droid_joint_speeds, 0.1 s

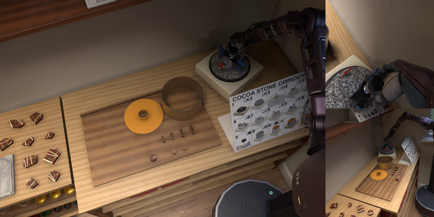R joints -19 112 -50 78 52 4 91, 301 -662 195, 0 0 -100, 74 -68 0, 31, tips 10 17 104, 22 61 105, 6 61 105, -8 34 48, -18 34 44. Torso joints 774. Base. Camera 428 191 1156, 14 -45 -88, -98 -17 -7

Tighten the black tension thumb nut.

[-0.05, 0.02, 0.09, 0.05, 0.13, -0.23, 0.13, 0.80, 0.000, 0.000, 0.000, 0.000, 0.000, 0.000, 0.000, 0.000, 0.000, 0.000, 0.000, 0.000, 0.000, 0.000, 0.000, 0.000, 0.000, 0.000, 0.00]
